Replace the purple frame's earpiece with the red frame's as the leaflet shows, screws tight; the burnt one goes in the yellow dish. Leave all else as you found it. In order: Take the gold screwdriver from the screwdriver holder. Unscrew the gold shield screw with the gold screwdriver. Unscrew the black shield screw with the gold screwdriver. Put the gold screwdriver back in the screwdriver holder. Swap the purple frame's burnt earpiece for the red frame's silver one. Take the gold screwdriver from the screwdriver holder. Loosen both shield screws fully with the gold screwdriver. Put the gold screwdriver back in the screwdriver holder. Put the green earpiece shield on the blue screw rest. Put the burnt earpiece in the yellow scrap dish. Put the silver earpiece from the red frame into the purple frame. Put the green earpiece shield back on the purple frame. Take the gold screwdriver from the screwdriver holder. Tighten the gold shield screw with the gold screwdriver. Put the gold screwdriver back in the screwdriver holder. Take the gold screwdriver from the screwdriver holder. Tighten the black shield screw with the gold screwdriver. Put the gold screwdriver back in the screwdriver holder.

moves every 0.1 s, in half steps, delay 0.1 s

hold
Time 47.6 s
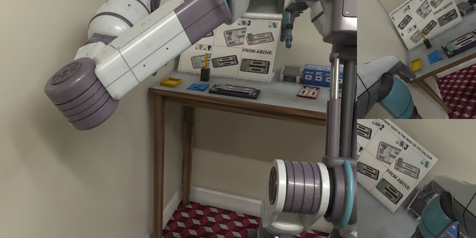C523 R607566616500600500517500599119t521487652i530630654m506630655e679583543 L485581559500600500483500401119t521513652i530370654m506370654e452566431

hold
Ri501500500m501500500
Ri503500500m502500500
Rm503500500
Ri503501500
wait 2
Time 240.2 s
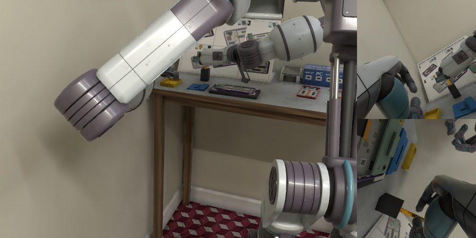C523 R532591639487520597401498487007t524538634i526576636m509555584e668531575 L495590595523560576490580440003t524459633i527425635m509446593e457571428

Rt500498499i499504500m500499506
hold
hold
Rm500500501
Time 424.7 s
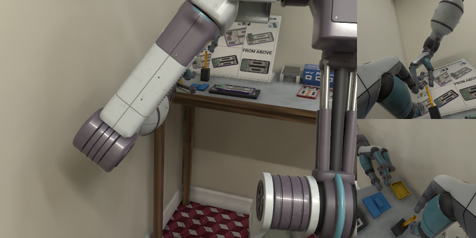C523 R532581640502600498400502493009t522537653i523579655m509555593e616479565 L517593606545536582504591458013t522465654i523418655m509446592e460597444

R497516500t500499500i500501500
R500514500t500502500i500498500e511518505
R500514497t500500501i500498500
R500506500t500501500i500499500e509512504
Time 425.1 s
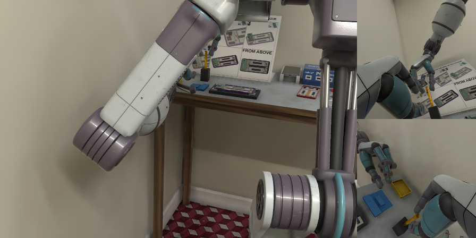C523 R531585640502600498400502493008t522538653i523578654m509555592e617483566 L517593606545536582504591458013t522465654i523418655m509446592e461597444

R500502500t500505499i501495499m500500498
Rt500501500i500499500m500500501
R500502500
hold
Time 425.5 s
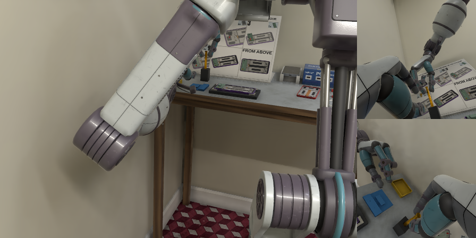C523 R532585640502600498400502493004t522540653i524576654m509555592e619485567 L517593606545536582504591458013t522465654i523418655m509446592e461597444

Rt500501500i500499500
R498500499t500505500i501496500
Re506504502
Rt500505500i501496500
Rt500505500i500496500
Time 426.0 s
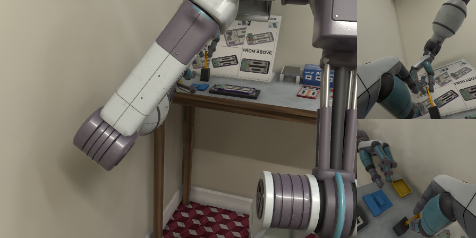C523 R531585640502600498400502493001t522543653i524574655m509555593e619485567 L517593606545536582504591458013t522465654i523418655m509446592e461597444

Rt500505500i500496500
Rt500502499i500498499m500500499
Rt501505498i501495498m500500496
hold
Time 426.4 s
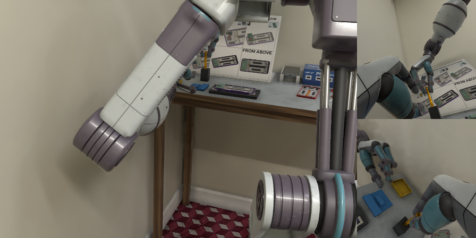C523 R531585640502600498400502493000t521546654i524572655m509555593e619485567 L517593607545536582504591458013t522465654i523418655m509446592e460597444

Rt500506498i501494498m500500496
Rm500500496
Rm500500496
Rm500500496
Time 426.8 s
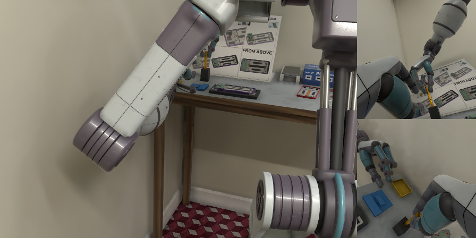C523 R531585640502600498400502493000t521546653i524571655m509555588e619485567 L517593607545536582504591458013t522465654i523418655m509446592e460597444

R500498500
R499492502m500500496e504500501
R499484502
R500480500e509496501
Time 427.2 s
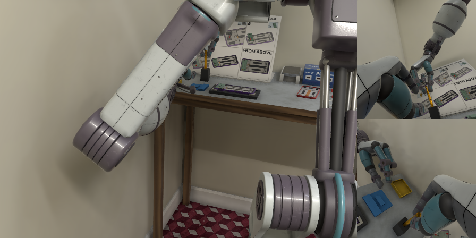C523 R531585640502600498400502493000t521546653i524571655m509555583e620485567 L517593607545536582504591458013t522465654i523418655m509446592e460597444

R500474500
R502476501e512496501
R502478501
R500472503e513496502
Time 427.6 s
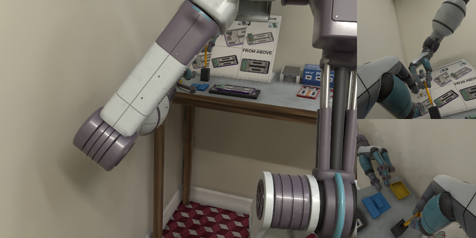C523 R531580640502600498400502493000t521546653i524571655m509555581e622484567 L517593606545536582504591458013t522465654i523418655m509446592e461597444

R497468500e516498501
R498472499
R501476498e512494501
R507490493
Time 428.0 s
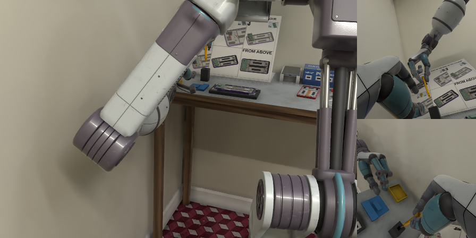C523 R531573640502600498400502493000t521546653i524571655m509555581e624482567 L517593607545536582504591458013t522465654i523418655m509446592e461597444

R514494488498498499500e529498501
R521494480500496500500e544500504
R528498473499494502500e557504503
R531496470499494502500e559500500
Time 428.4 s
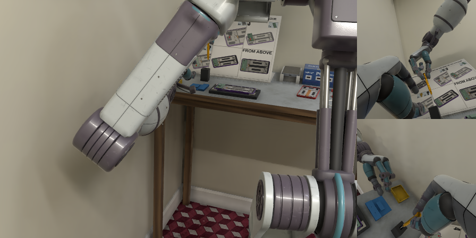C523 R534572638503600498400503492000t521546653i524571655m509555581e631482567 L517593606545536582504591458013t522465654i523418655m509446592e460597444

R530498467499494502500e559502500
R526500467499494502500e557506498 L500502500
R521500466500494500500
R515496469500494500500
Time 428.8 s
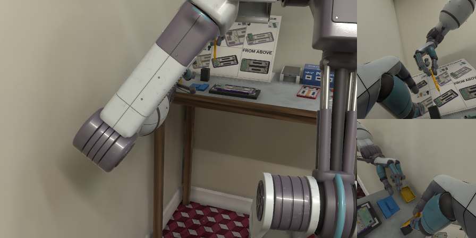C523 R540572631502600498401501487000t521546653i524571655m509555581e643482568 L517594606545537582503591458013t522465654i523418655m509446592e460597444

R510502465499494502500
R508504467499494502500
R507504466500494500500
R505506465500496500500 L501500506
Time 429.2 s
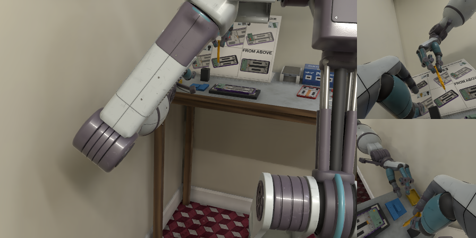C523 R543572623501600499402501482000t521546653i524571655m509555581e650479566 L517593607545536582504591458013t522465654i523418655m509446592e460597444

R505506465499496502500 L503502509
R505508465499494502500 L504502515
R504510466t502506499 L505502518
R501510467500496500500 L505500521
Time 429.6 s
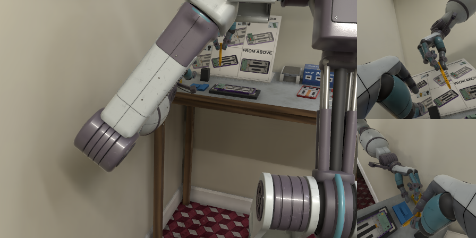C523 R544573616500600499402500479000t521546653i524571655m509555581e654478566 L517594608545536582504591458013t522465654i523418655m509446592e461598446

R500510466500496500500 L506500519
R498510467500496500500 L506502519
R497510469 L507502522
R497510473499498502500 L506502523
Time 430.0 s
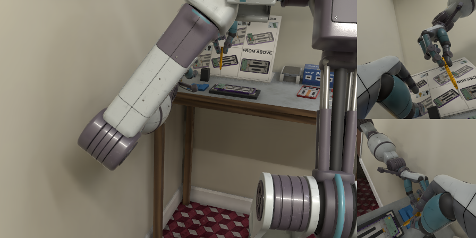C523 R544575609500600500403500477000t522546653i524571655m509555581e656477565 L519594613545536582504591458013t522465654i523418655m509446592e462600450

R497512476499498502500 L504502522
R497514476500496500500 L505502521
R496512478 L506502519
R495512479 L506500519
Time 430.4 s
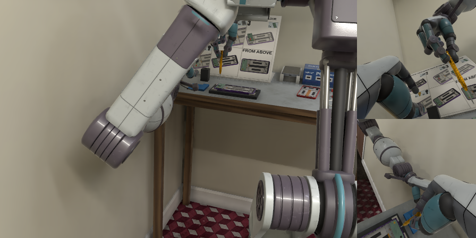C523 R543578603500600500403500475000t522546653i524571655m509555581e657477565 L520594618545536582504591458013t522465654i523418655m509446592e463601455

R497512481 L506500516
R497512483 L504500515
R496510485 L502500514
R497508491500498500500
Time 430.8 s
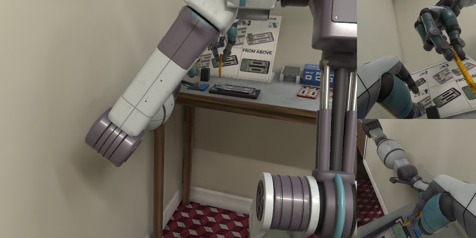C523 R542580599500600500403500474000t522546653i524571655m509555581e656476565 L521594621545536582504591458013t522465654i523418655m509446592e464602459

hold
hold
hold
R499502502500498500500
R497504500500494500500
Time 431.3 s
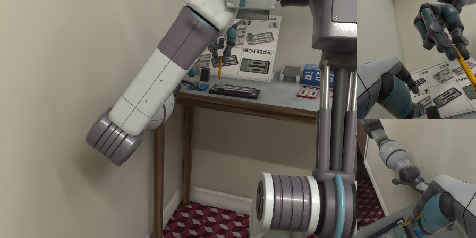C523 R542581598500600500404500474000t522546653i524571655m509555581e656477565 L521594622545536582504591458013t522465654i523418655m509446592e464602460

R496504499500492500500 L500502500
R494504501500492500500
R497504500500492500500
R498502499500492500500
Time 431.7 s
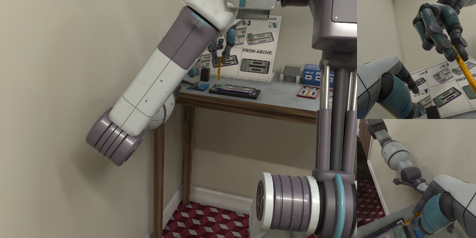C523 R541582598500600500405500469000t522546654i524571655m509555581e655479566 L521594622545536582504591458013t522465654i523418655m509446592e464602460

hold
R500500500
hold
hold
R500502500500496500500t500506498
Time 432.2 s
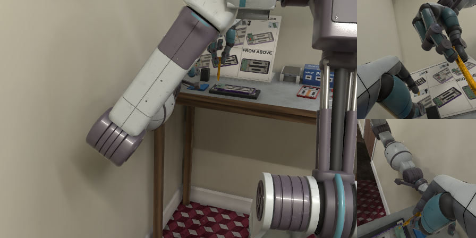C523 R541583598500600500406500466000t522546654i524571655m509555581e655480566 L521594622545536582504591458013t522465654i523418655m509446592e464602460

R500502500500494500500
R500502500500494500500
R500502500500494500500
R500504500500494500500
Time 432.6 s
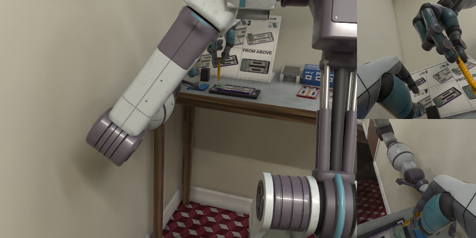C523 R541583598500600500408500462000t521546653i524571655m509555581e655482566 L521594622545536582504591458013t522465654i523418655m509446592e464602460

R500502500500494500500
R500502500
hold
hold
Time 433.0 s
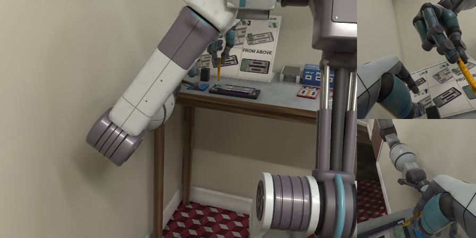C523 R541583598500600500409500459000t521546653i524571655m509555581e654483567 L521594622545536582504591458013t522465654i523418655m509446592e464602460

R500502500500494500500
R500502500500486500500
R500504500500480500500
R500504500500474500500
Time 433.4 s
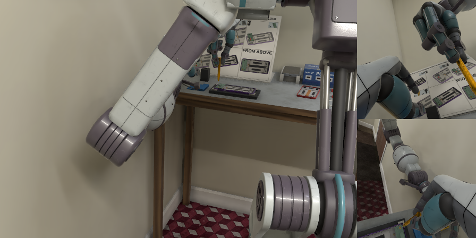C523 R541583598500600500412500453000t521546653i524571655m509555581e654484567 L521594622545536582504591458013t522465654i523418655m509446592e464602460

R500504500500468500500
R499504502498466499500
R499504502498466499500
R500504500500464500500
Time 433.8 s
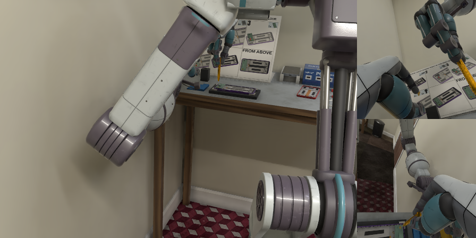C523 R541583598499600499425499434000t521546653i524571655m509555581e650490568 L521594622544536582504591458013t522465654i523418655m509446592e464602460

R500502500501464498500e472534505
R500502500500464497500e472546505
R500504500500464497500e471546504
R498504499500466500500e472544502
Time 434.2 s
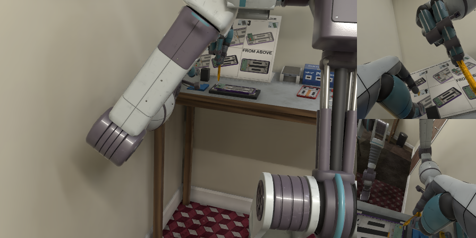C523 R541583598500600500445499416000t521546653i524571655m509555581e644497569 L521595622544536582504591458013t522465654i523418655m509446592e464602460

R500504497500466500500e470542501
R501504498500464497500e468540500
R500504500500464497500e466540500
R498504499501464498500e467538499
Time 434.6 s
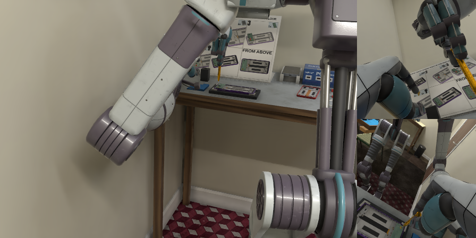C523 R541584597499600499472499404000t521547653i524571654m509555581e637508570 L521595622544536582504591458013t522465654i523418655m509446592e464602460

R499500502501464498500e468532497
R498500499501464498500e465530498
R500502500501466498500
R498498499501464498500
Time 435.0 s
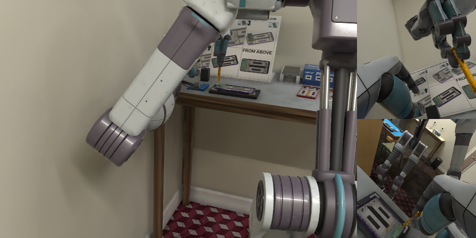C523 R541584597499600499495499400000t521547653i525571654m509555581e632514569 L521595622545536582504591458013t522465654i523418655m509446592e464602460

R498500499501464498500 L500500500
R498500499501464498500
R500500500500464497500
R500500500500466497500
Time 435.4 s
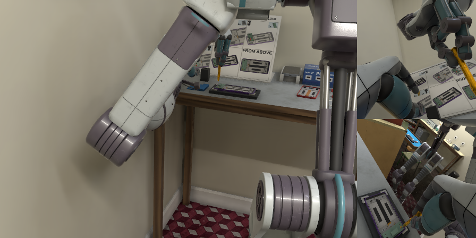C523 R541584597500600499525500403000t521547653i525571654m509555581e623512569 L521594622545536582504591458013t522465654i523418655m509446592e464602460

R498500499501466498500
R500500497500466500500
R500500497500464500500
R500500497501464498500
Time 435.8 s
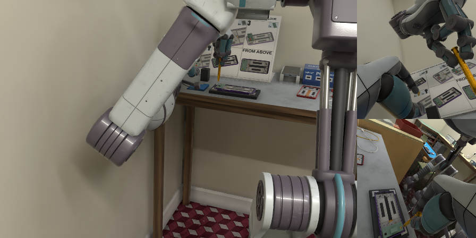C523 R541584597500600499546499411000t521547653i525571654m509555581e620511568 L521594622545536582504591458013t522465654i523418655m509446592e464602460

R500498500501466498500
R500500500500466500500
R500500500500464500500
R500502500503464500500
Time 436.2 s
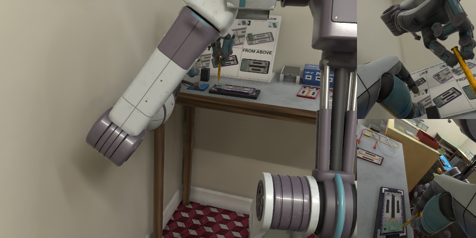C523 R541584597500600499568500426000t521547653i525571654m509555581e616509568 L521594622545536582504591458013t522465654i523418655m509446592e464602460

R500502500503466500500e496498499
R502500501500466500500e498508499
R500500500500466500500
R500500500501466498500
